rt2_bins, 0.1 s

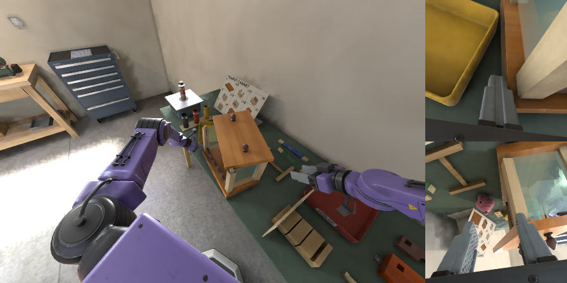R 528 -106 278, 40 58 -71, -83 56 0, 50. L 627 397 28, 57 -52 -64, -68 -74 0, 0. Base. Camera 123 43 747, 59 34 -73, 50 -87 0

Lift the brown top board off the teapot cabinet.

0 128 128 128 128 128 128 119 124 126 128 128 128 130 255 128 128 128
